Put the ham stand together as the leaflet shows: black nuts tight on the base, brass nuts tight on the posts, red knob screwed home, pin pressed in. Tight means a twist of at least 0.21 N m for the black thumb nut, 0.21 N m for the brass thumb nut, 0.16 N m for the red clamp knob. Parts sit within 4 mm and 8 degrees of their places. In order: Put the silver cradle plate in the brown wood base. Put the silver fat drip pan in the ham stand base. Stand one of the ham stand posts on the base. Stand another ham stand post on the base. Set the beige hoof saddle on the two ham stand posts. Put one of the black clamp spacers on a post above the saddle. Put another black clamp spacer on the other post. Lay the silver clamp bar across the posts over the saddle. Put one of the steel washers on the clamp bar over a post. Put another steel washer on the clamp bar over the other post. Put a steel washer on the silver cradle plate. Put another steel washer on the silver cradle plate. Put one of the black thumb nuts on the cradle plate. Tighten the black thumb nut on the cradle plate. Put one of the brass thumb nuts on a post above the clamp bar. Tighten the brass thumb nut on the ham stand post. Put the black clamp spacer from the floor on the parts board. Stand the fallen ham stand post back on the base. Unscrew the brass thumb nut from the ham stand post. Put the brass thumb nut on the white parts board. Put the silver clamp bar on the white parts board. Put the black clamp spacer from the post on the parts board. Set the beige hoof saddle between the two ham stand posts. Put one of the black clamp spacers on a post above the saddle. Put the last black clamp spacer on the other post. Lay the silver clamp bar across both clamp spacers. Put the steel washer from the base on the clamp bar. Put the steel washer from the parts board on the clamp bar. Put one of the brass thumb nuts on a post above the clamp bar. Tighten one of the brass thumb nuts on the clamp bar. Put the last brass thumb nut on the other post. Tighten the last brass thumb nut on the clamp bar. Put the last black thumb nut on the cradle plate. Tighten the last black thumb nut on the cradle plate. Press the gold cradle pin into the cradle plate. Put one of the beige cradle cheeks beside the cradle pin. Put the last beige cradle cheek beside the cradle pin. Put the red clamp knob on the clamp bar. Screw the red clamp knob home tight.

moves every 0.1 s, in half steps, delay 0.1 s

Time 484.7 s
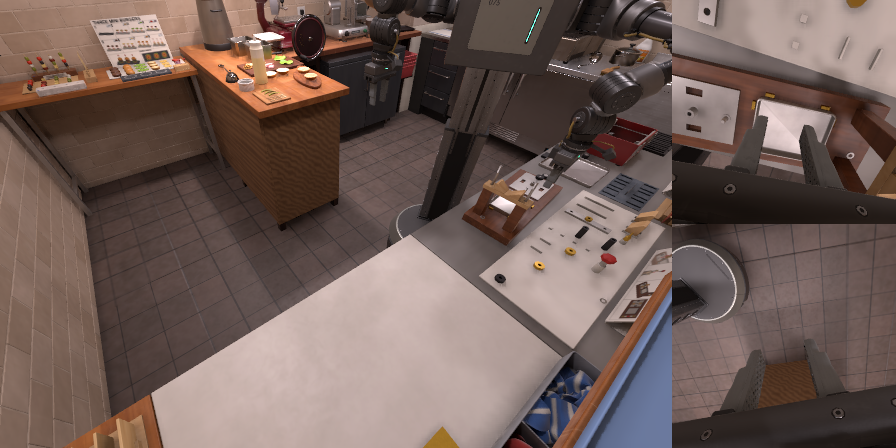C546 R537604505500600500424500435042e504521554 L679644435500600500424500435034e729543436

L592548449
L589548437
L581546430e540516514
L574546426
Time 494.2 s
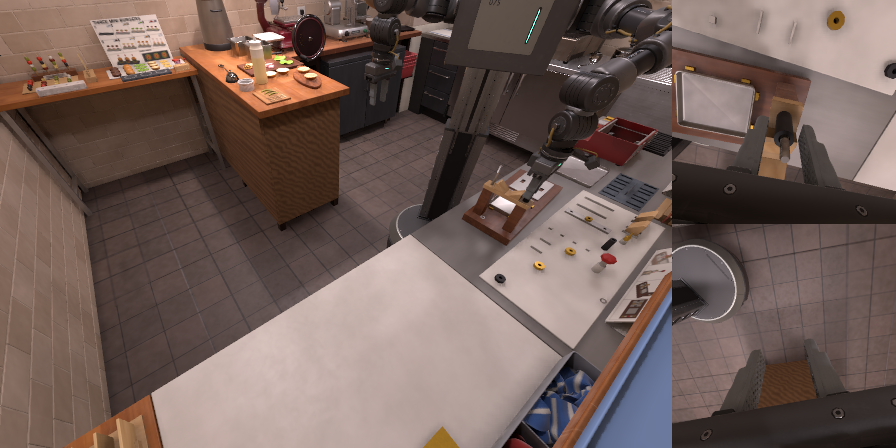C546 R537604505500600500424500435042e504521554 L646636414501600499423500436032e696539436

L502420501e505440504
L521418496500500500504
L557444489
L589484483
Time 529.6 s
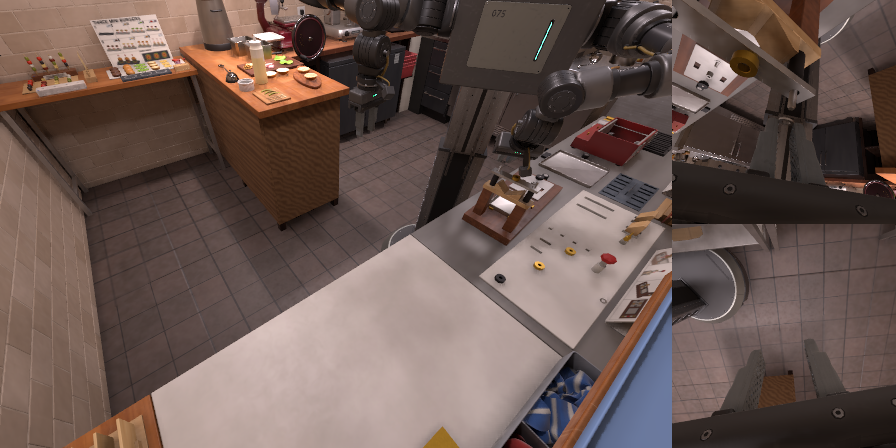C546 R522604448500600500428500431042e486521494 L630621438521577560405500533013e673540390

L496510488
L499508493
hold
hold
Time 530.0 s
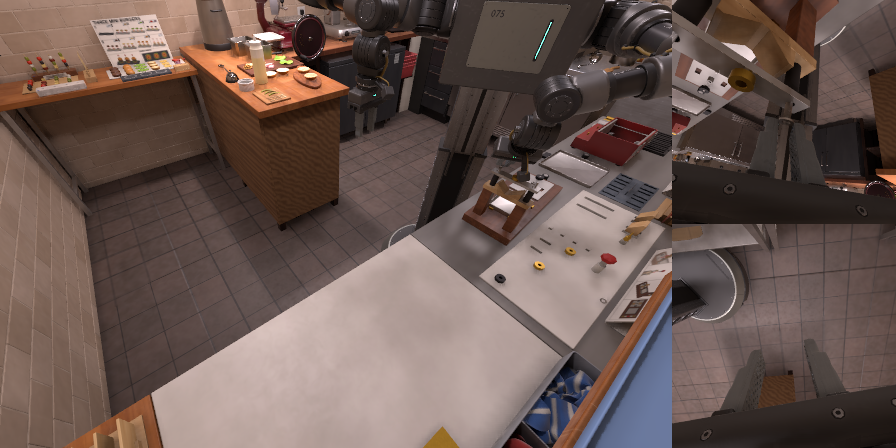C546 R521604448500600500428500431042e486521494 L629622436521577560406500533013e671540390

hold
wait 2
L501502503
L502502505
L502504505502498501500
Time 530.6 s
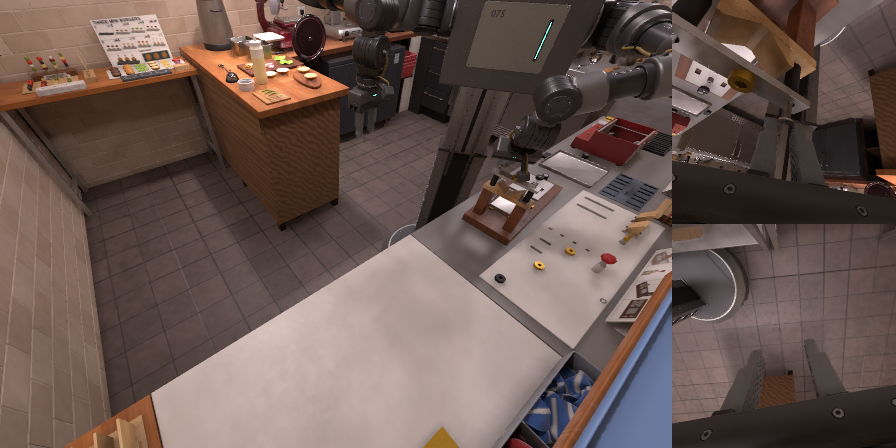C546 R521604448500600500428500431042e486521494 L629623436521577560406500533013e671541390

L500506504
L499508502
L498510499
L499510497
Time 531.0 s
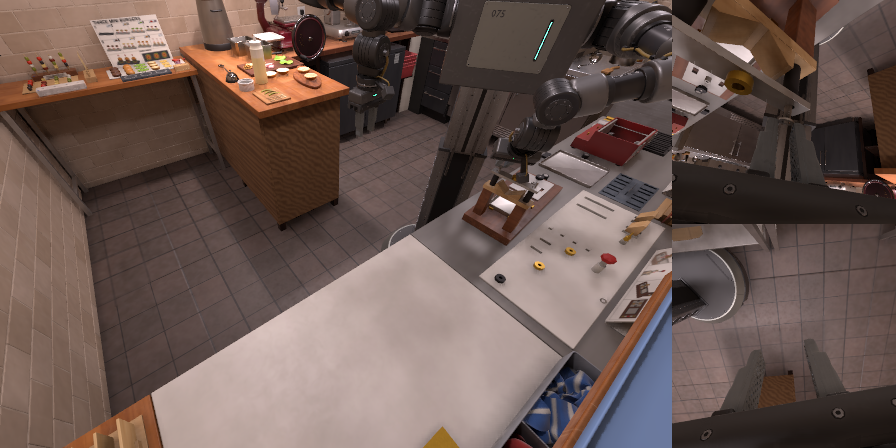C546 R522604448500600500428500431042e486521494 L629624437520577561405499533013e672542390

L500512500
L500512500
L500510500
L500510500
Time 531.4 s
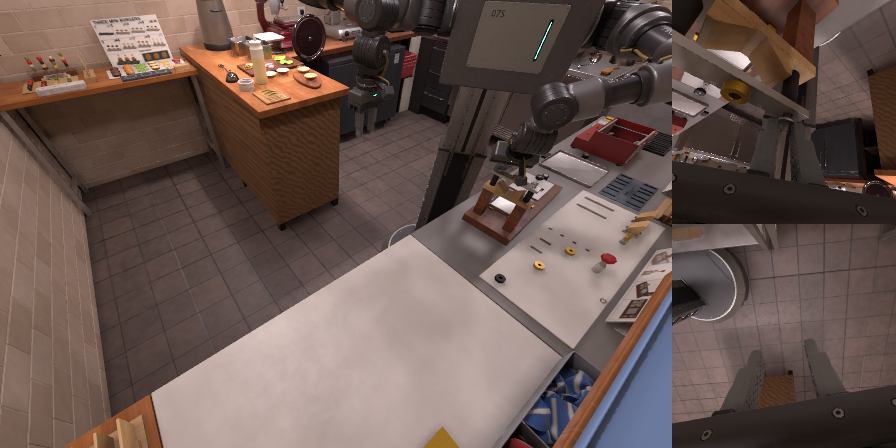C546 R521604448500600500428500431042e486521494 L629626436520577561405499533013e671543390

L502508501
L502508501
hold
L500500500
hold
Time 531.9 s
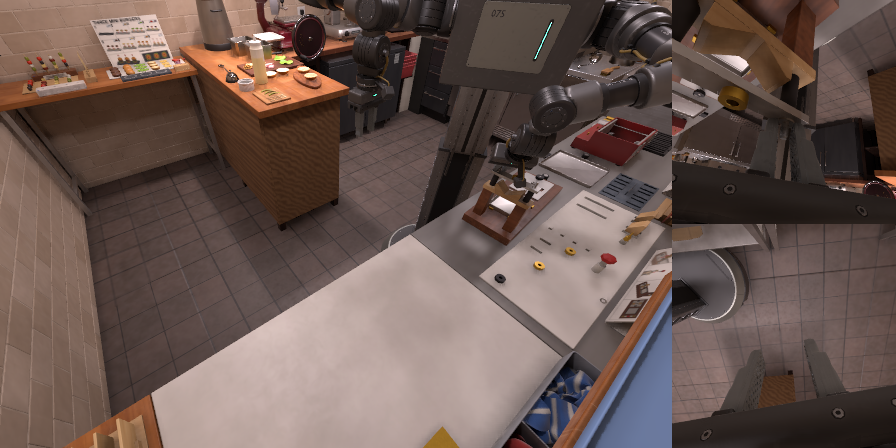C546 R521604448500600500428500431042e486521494 L629627437521576561405499533013e671544390

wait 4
L500500500500500500515
hold
hold
hold
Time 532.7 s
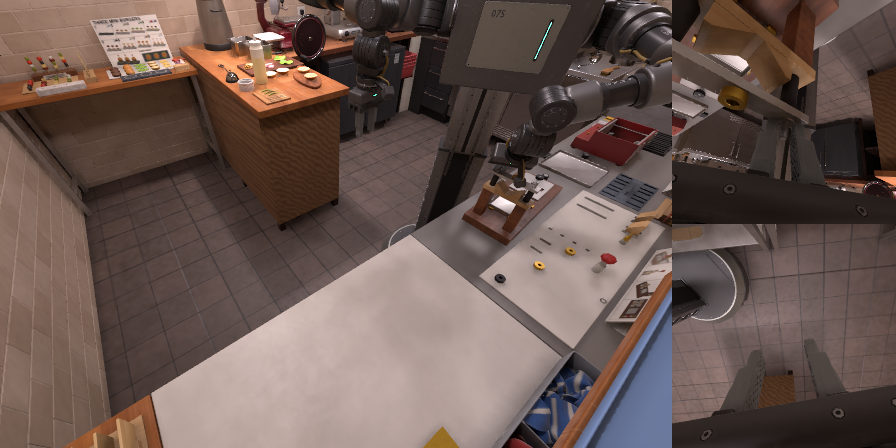C546 R521604448500600500428500431042e486521494 L629627437520577561405499533020e671544390

L501498498
L503482499
L503464497498500499503
L514446482495502502500
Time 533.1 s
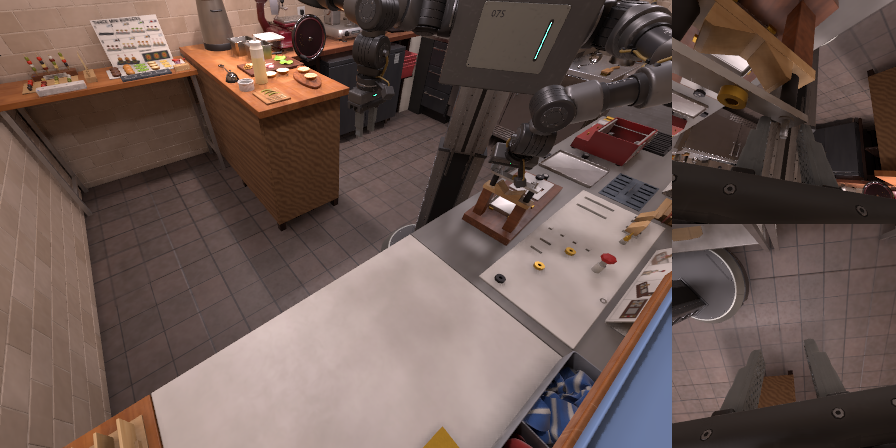C546 R521604448500600500428500431042e486521494 L629626436520577561405499533028e671544390

L530440458490502503500
L555458423484502507500e561418493
L574482394479502509500e571422497
L583508376475502509500
